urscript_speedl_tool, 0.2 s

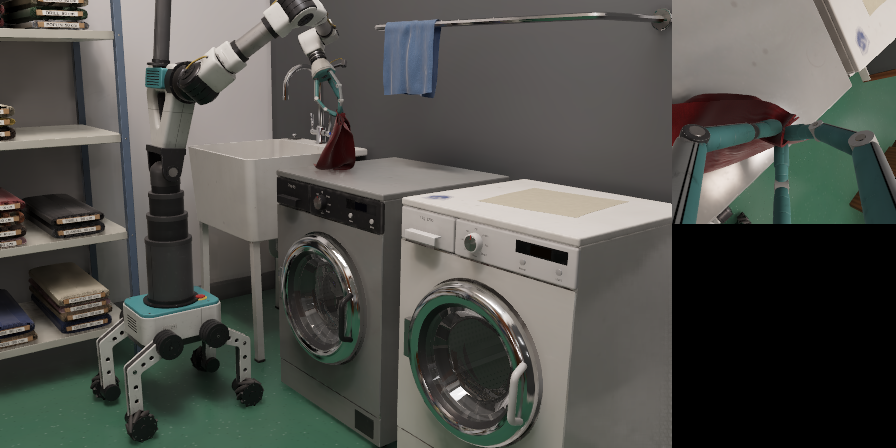R 12 177 2434, 35 80 -48, -46 -30 -84, 7, tips 0 -9 199, 1 5 198, -15 6 199. Base. Camera 1242, 0 23 97, 100 0 0

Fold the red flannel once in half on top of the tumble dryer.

speedl(in_tool([0.053, 0.021, 0.154, 0.20, -0.36, -0.01]), a=5)
rq_move(255)
set_thumb([0.000, 0.000, 0.000])
set_index([0.000, 0.000, 0.000])
set_middle([0.000, 0.000, 0.000])
set_base([0.000, 0.000, 0.00])
